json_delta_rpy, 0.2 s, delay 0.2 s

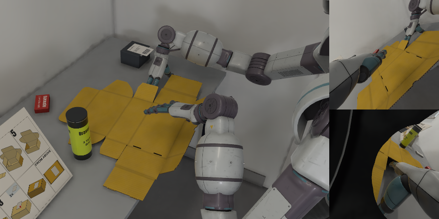R 786 -257 806, -1 -9 -100, 3 100 -9, 119, tips 40 -40 139, 37 177 119, 6 190 126. L 535 79 927, 17 -1 -98, -98 8 -17, 33, tips 77 -126 91, 37 -173 124, 6 -187 129. Base. Camera 172 929 1810, 33 -68 -65, -88 -47 4

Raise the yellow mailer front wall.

{"left": {"position": {"x": -7.6, "y": 11.2, "z": -7.0}, "rotation": {"roll": 0.2, "pitch": 2.3, "yaw": 0.0}, "grip": 0.29, "thumb": {"thumb_x": -0.9, "thumb_y": -0.3, "thumb_z": 1.4}}}
